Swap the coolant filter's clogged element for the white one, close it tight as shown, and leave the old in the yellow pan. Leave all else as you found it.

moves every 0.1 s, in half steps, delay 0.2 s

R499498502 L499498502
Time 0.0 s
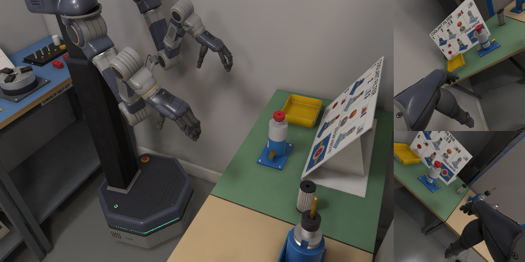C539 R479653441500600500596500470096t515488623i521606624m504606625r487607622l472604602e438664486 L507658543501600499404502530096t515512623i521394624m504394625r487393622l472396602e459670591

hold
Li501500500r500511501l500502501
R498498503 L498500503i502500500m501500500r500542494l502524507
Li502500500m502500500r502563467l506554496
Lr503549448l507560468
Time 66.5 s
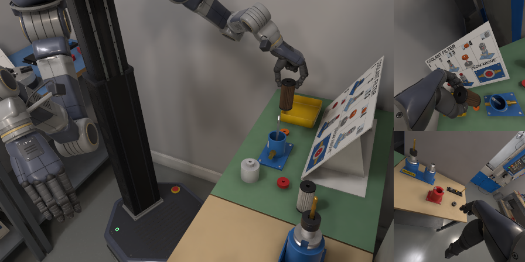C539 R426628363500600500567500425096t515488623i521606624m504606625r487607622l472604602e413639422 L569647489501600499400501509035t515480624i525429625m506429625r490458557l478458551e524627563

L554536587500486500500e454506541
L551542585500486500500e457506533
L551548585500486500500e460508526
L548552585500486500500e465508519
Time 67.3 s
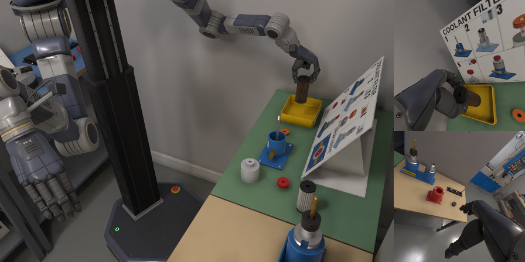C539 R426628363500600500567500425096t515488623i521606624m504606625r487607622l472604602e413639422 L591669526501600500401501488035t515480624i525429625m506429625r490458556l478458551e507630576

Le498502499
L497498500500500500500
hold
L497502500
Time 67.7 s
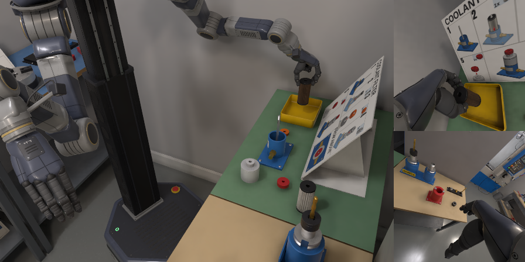C539 R426628363500600500567500425096t515488623i521606624m504606625r487607622l472604602e413639422 L593673529502600499401502487035t516480624i525429625m506430625r490457556l478458551e505631576

L497528500t502481496i498511498m500508498
L499556502t502483496i498510498
L498558499t501484497m500507498
L496542499
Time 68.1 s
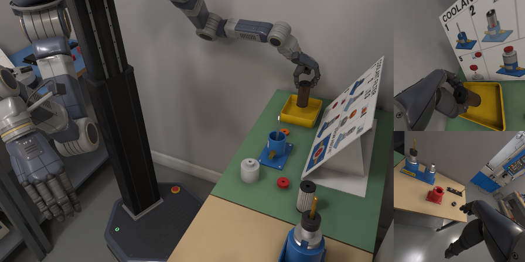C539 R426628363500600500567500425096t515488623i521606624m504606625r487607622l472604602e413639422 L593679529501600499401501486036t516480624i524429625m507430625r490457556l478458551e504633574

L496522499t501485497i498509498
hold
Lm500506498
hold
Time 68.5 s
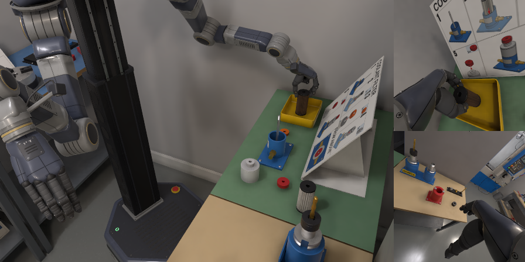C539 R426628363500600500567500425096t515488623i521606624m504606625r487607622l472604602e413639422 L593685529502600499401502487036t516480624i524429625m507430625r490457556l478458551e502635572

Lt501489498i499507499m500505499
Lt500496500i500502500m500502500
L500500500500502500500t500501500i500499500m500499500
L500500500500504500500t500502500i500498500m500498500
L500496500500504500500t500503500i500497500m500496500
L500476500500506500500t500504500i500496500m500496500e511486512
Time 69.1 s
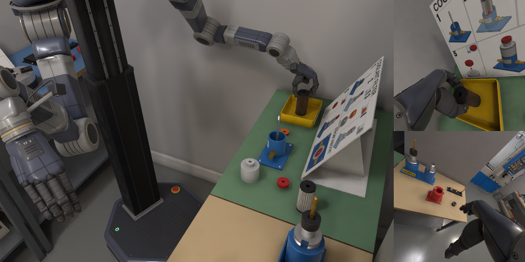C539 R426628363500600500567500425096t515488623i521606624m504606625r487607622l472604602e413639422 L593685529502600500401502488039t516482624i524427626m506429625r490457556l478458551e502635572

L497454493500508500500t500510500i500488500m500487500r500502503l500501504e515480518
L491450474500508500500t500512500i500486500m500485500r500501503l500501503e517486507
L487458449500508500500i500489500r500502506l501502505e525494493
L483472424500508500500r500500504l500500503e531500480
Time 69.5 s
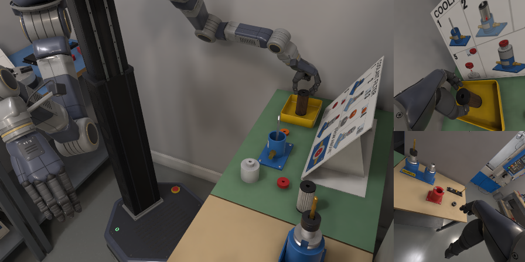C539 R426628363500600500567500425096t515488623i521606624m504606625r487607622l472604602e413639422 L593679527501600500400501492056t516489625i524418626m507419625r490458558l478459553e505632575

L475484407500508500500r500500504l500500503e535504468
L469492398500508500500r500500502l500500502e536508459
L466492395500510500500r500500502e537508455
L471492396500510500500l501500501e543504450
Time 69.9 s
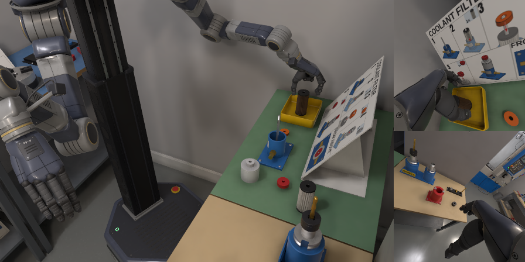C539 R426628363500600500567500425096t515488623i521606624m504606625r487607622l472604602e413639422 L590674512501600499400501498070t516496624i524411626m507411625r490459563l478460557e510632571

L477494398498508499500r500500501l501500501e549498444
L479500397498508499500r500501501
L478504396500508500500l500501501
L478502396500508500500r500501501
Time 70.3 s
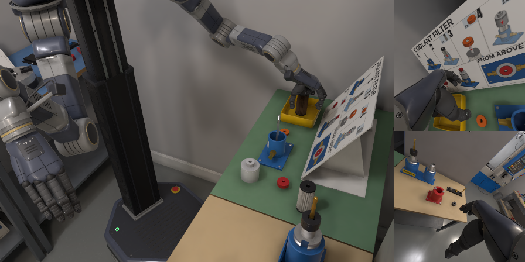C539 R426628363500600500567500425096t515488623i521606624m504606625r487607622l472604602e413639422 L583673486502600499400502505071t516496624i524411626m507411625r490459565l479460558e522633556

L477500398498510499500e542484427
L474502398498510499500e537482426
L473504400500508500500e529484420
L474504398500508500500e524482414
